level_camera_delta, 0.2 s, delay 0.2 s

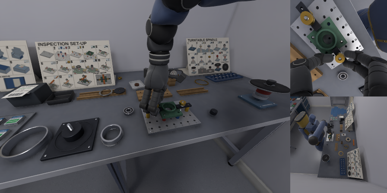R 41 257 300, 0 100 0, -47 0 -88, 26, tips 0 -25 159, 15 23 160, -15 23 160. Base. Head -3 34. Camera 317, 0 56 83, 100 0 0

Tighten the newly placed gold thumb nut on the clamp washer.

R498500501500411500501t500500500i500500500m500500500
